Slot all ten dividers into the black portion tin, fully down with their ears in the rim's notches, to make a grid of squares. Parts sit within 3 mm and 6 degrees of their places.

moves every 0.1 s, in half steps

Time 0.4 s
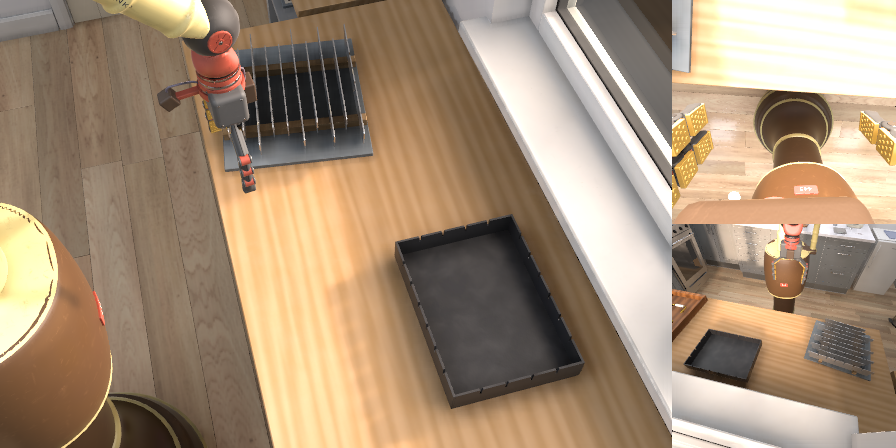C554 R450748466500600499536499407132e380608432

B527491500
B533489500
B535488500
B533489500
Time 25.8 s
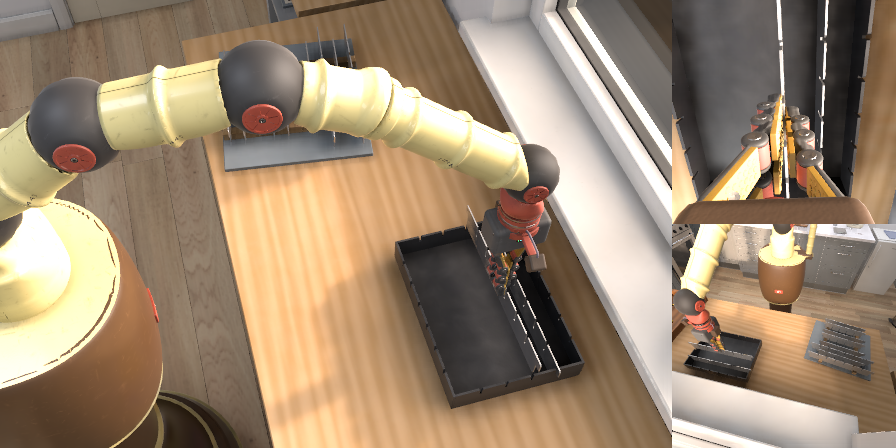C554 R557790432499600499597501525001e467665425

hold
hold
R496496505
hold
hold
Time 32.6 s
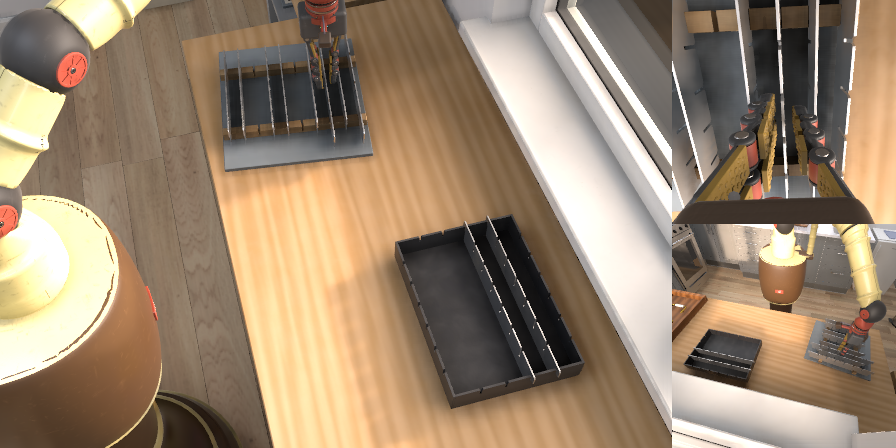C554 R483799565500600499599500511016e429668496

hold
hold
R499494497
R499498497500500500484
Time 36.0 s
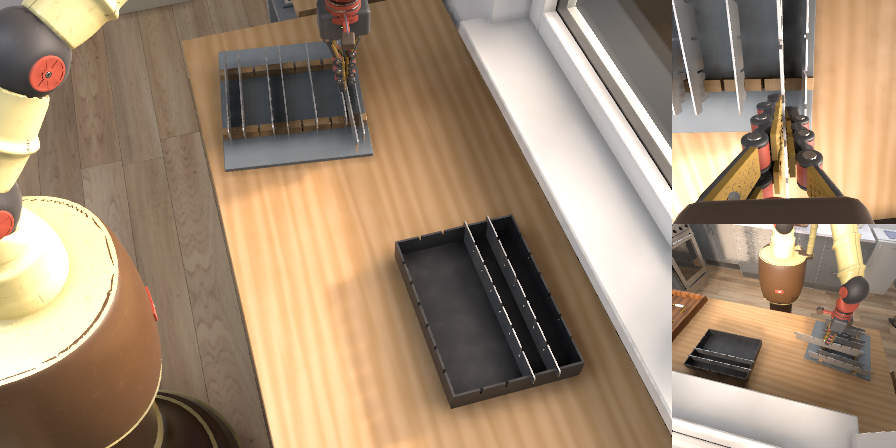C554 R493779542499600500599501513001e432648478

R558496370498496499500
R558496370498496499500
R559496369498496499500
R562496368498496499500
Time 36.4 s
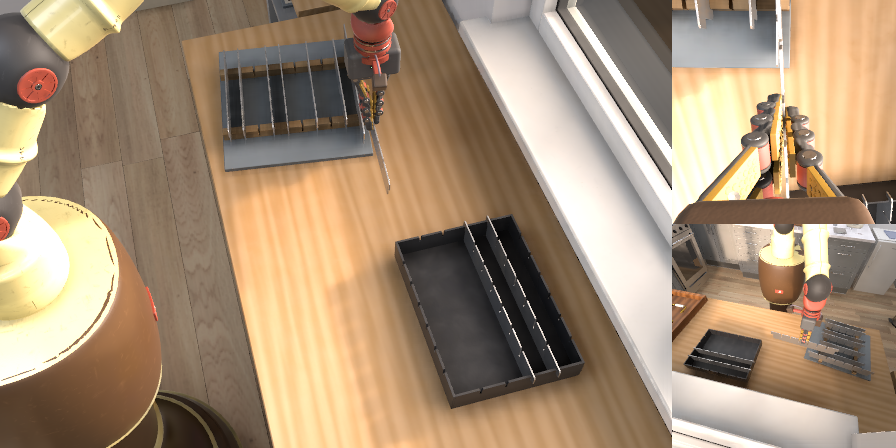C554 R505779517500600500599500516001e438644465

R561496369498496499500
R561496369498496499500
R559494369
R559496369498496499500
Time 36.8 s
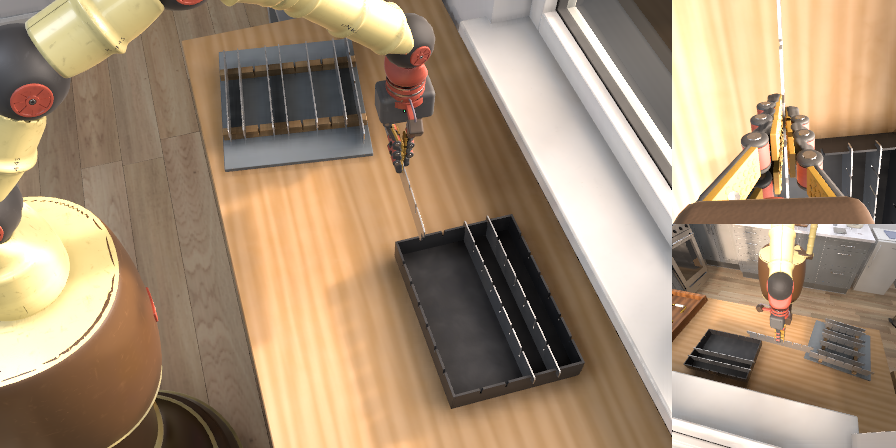C554 R518779490499600500598501519001e444643452

R561496369
R561498369498496499500
R561496369498496499500
R558496370498496499500
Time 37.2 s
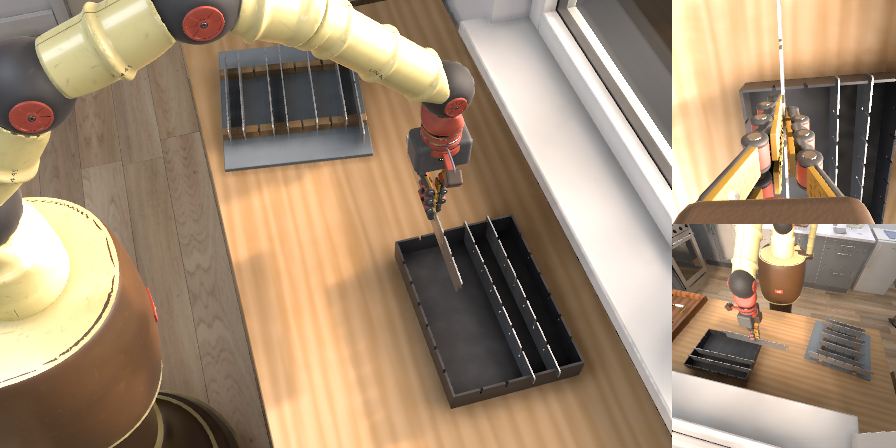C554 R530779464499600500598501522001e451645439

R560498371499496497500
R557504374
R550516389498498499500
R538530412498498499500
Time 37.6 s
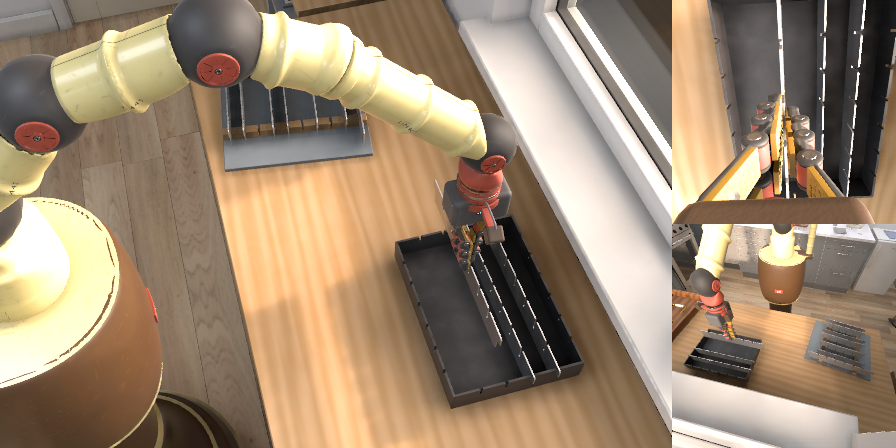C554 R543780436499600500597501524001e457650426

R522536449
R509530480
R500514500
hold
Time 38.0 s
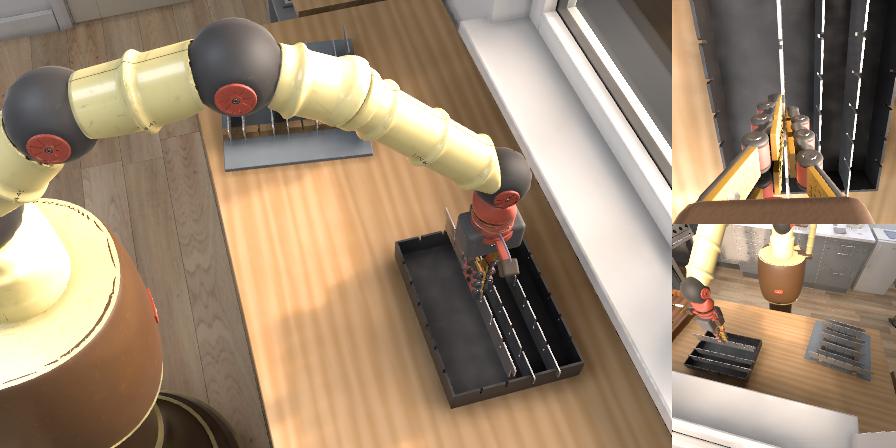C554 R547787429499600499597501525001e461655423

hold
hold
hold
hold
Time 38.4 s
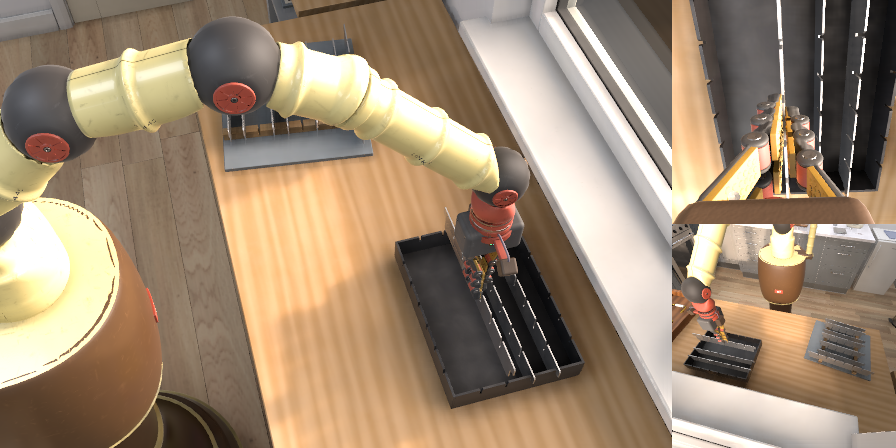C554 R547787429500600499597501525001e461655423

hold
R496498505
hold
hold
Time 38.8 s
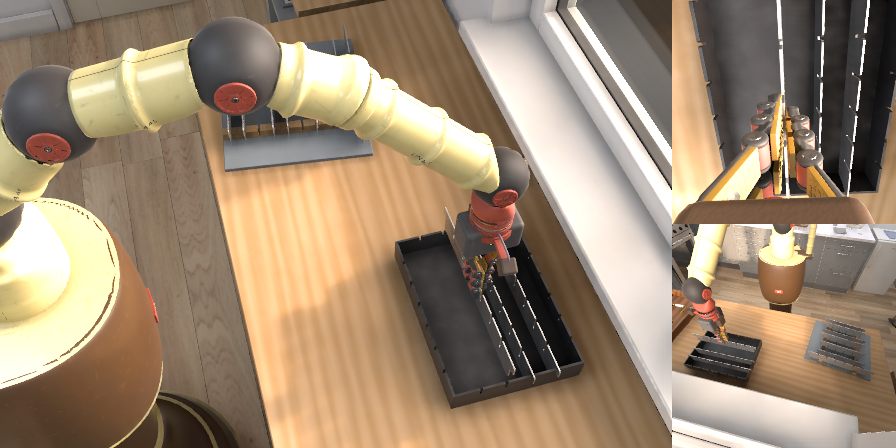C554 R547787429500600499597501525001e461655423

hold
R497504503
R497514503499500502500
R497530503
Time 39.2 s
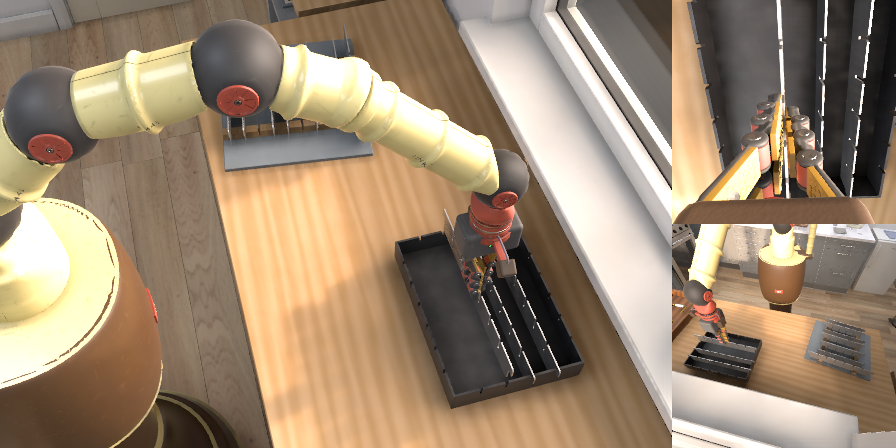C554 R546789430499600499597501525001e462656423

R497538501
R496542500
R497536501501500498500
R497526501
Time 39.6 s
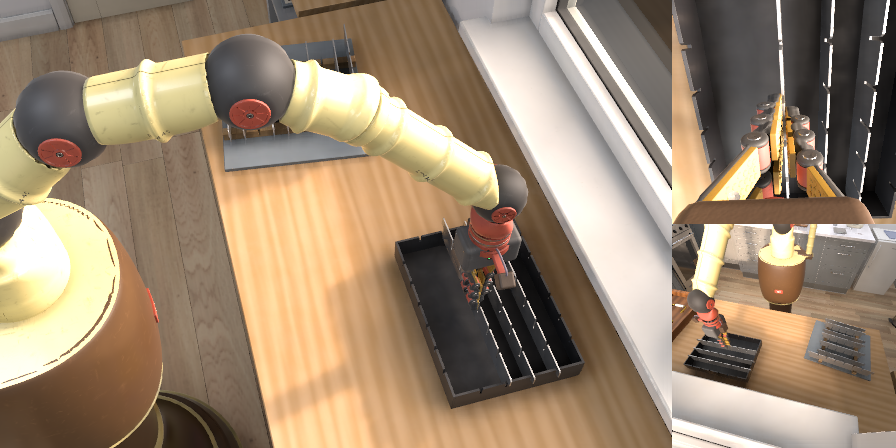C554 R547798430498600500597502525002e464662423

R495526502
R497522503
R496518505498500499514
R497510503502498501510
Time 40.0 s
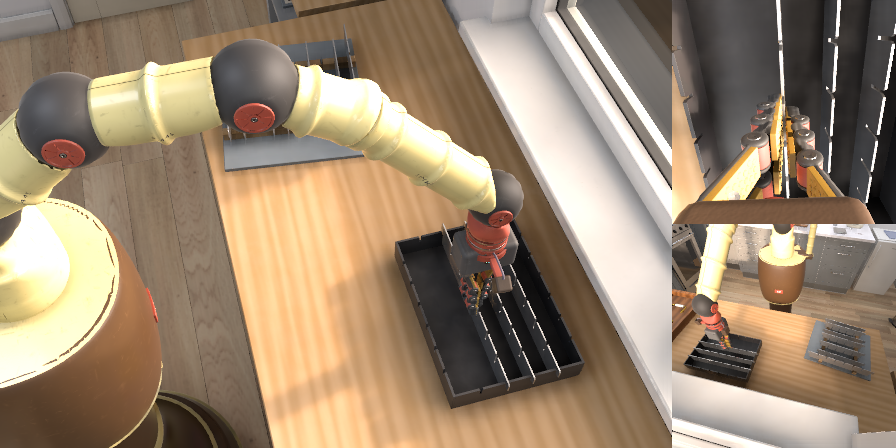C554 R547802430499600498597501525001e465664424

hold
hold
Re512502498
hold
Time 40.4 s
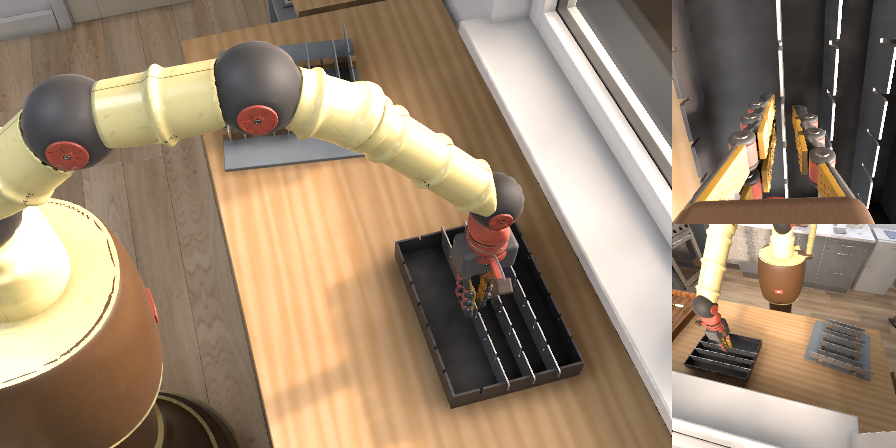C554 R547803430499600499597502525016e466665424

hold
hold
hold
hold
R497484501
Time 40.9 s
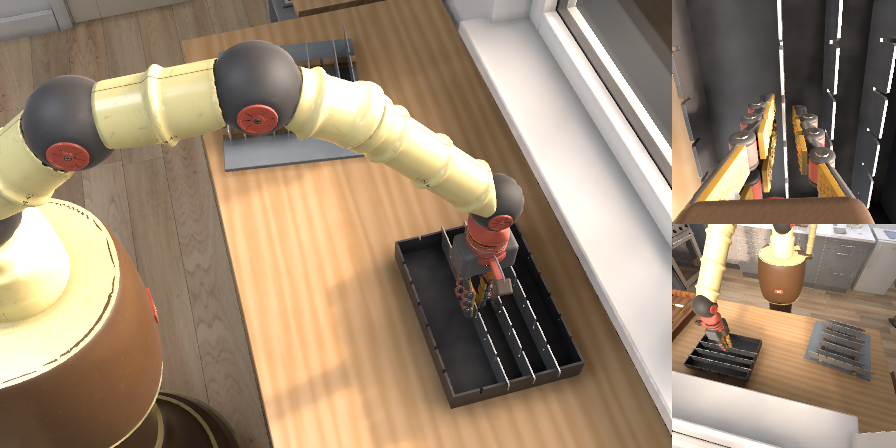C554 R547803430499600499597501525016e466665424

R495466502
R492436514
R484418532500502500500
R474424571
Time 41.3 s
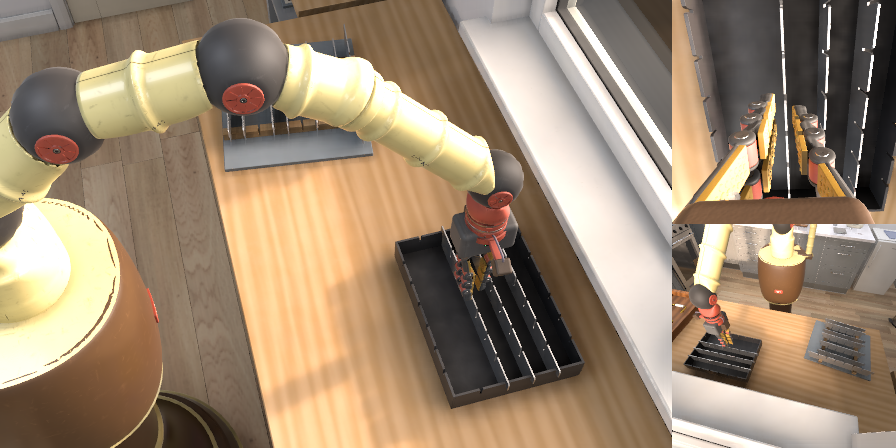C554 R545790434499600499597501525016e462657425

R459448606500504500500
R450474631500504500500
R450488635500504500500
R448496635501504503500
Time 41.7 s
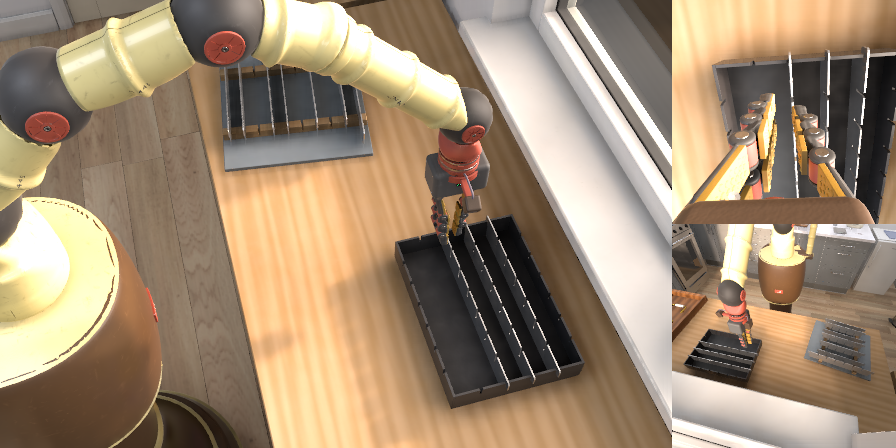C554 R536786460500600499598501522016e456650437

R449498633502504501500
R449496633502504501500
R449496633502504501500
R449496633502504501500
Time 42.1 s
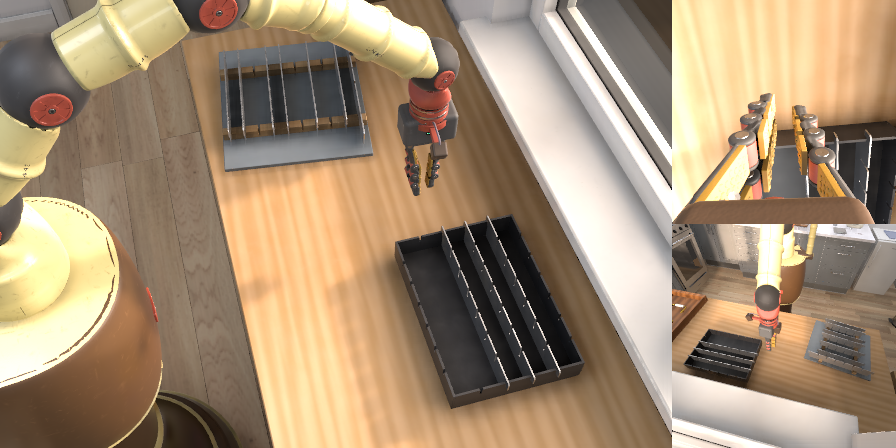C554 R527786483499600499598501519016e451650451

R451496634502504501500
R449496633502504501500
R450498631503504499500
R450498631503504499500
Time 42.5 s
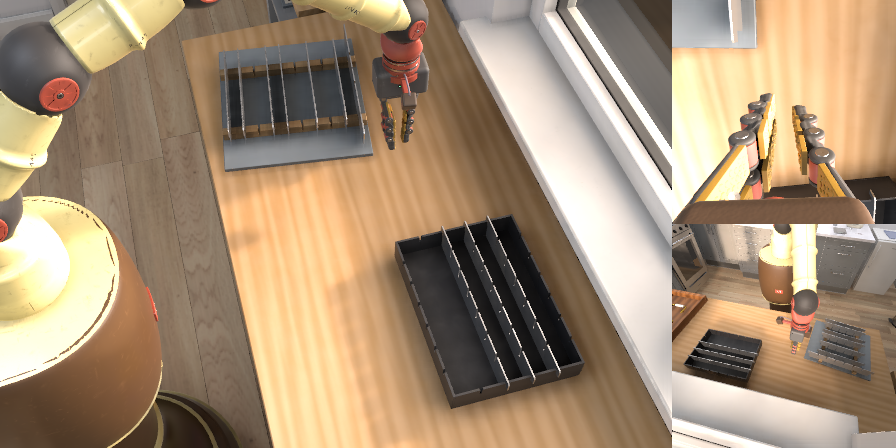C554 R516786514500600499599500516016e446653466

R450496631
R450496631502504501500
R450496631
R450498631502504501500
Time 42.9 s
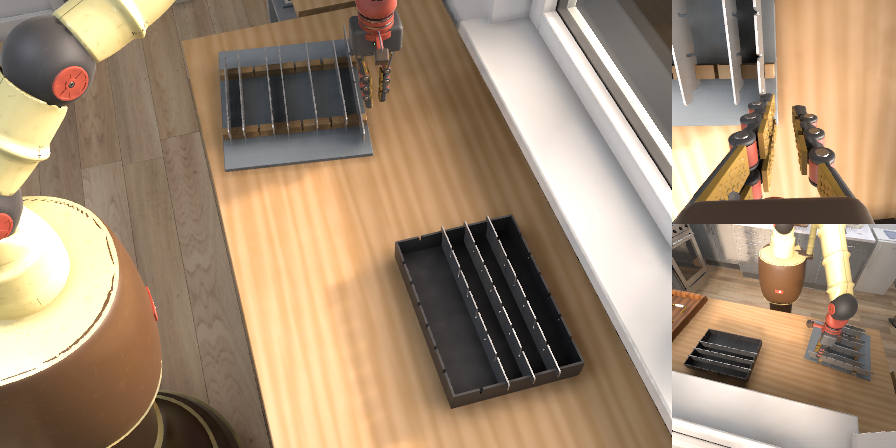C554 R506786542500600498599501514016e440659480

R452498627503504499500
R455504614
R461512594503502499500
R474518561502502501500
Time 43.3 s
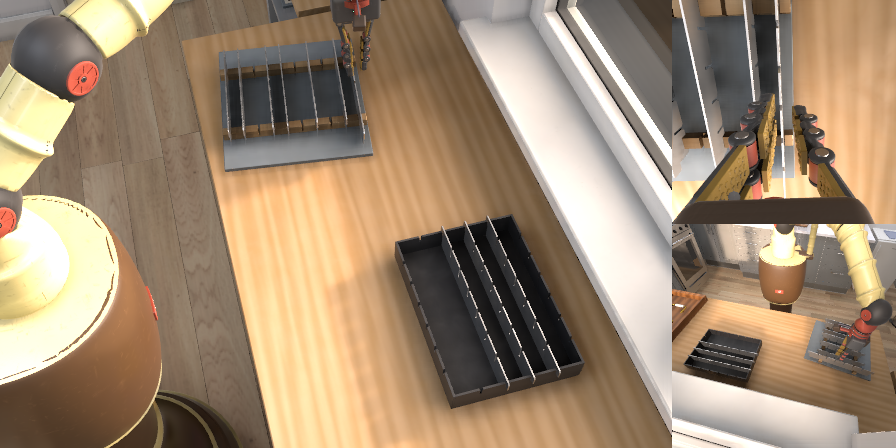C554 R499787562500600498599500512016e436669492

R487520531
R497512507
hold
hold
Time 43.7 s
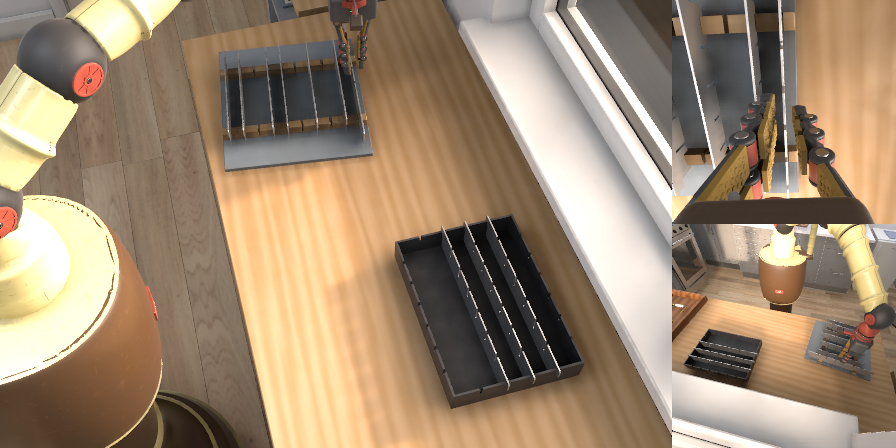C554 R497791567500600499599501511016e435674495

hold
hold
hold
hold
R501496494
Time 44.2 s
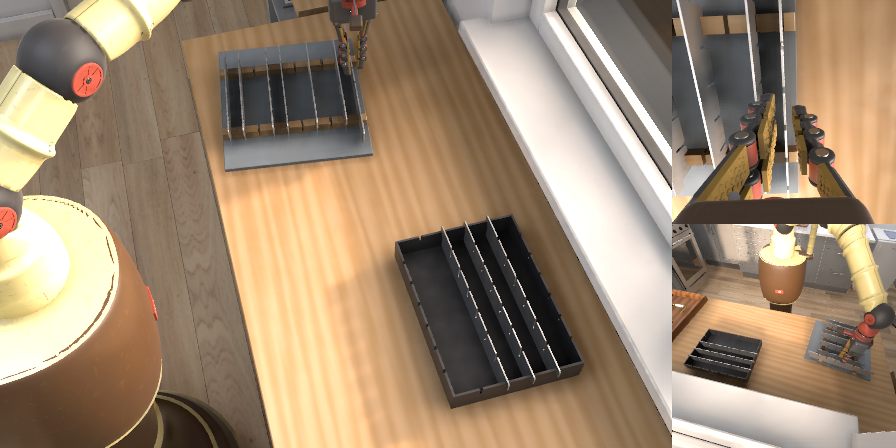C554 R497791567500600499599500511016e435674495

R499494491
hold
hold
R499496497
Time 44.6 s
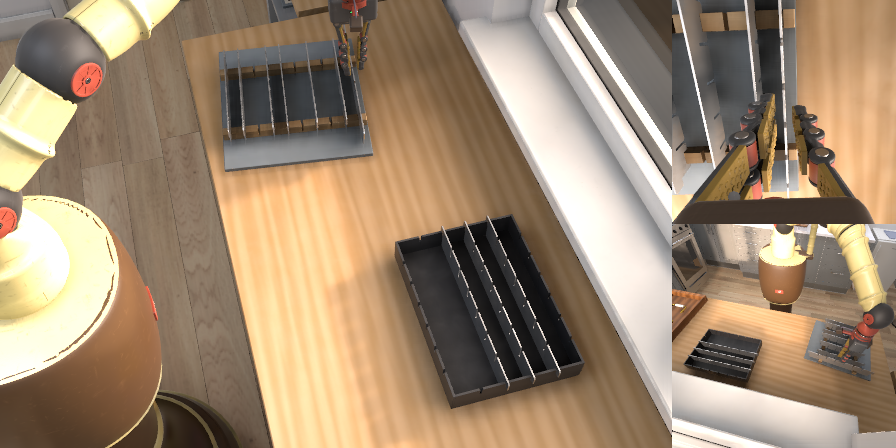C554 R497791566500600499599501511016e435673495

hold
R499500497
R499506497
R497518497
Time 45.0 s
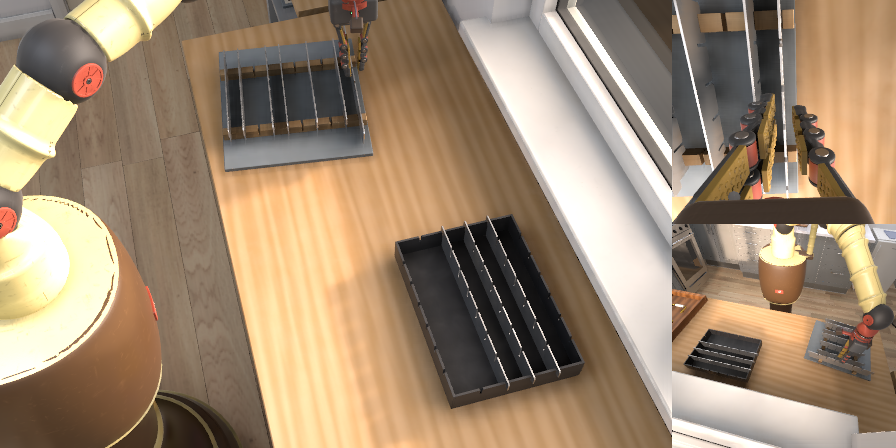C554 R498792566500600499599500511016e436674495

R497532497
R497538497
R499532497
R499518497
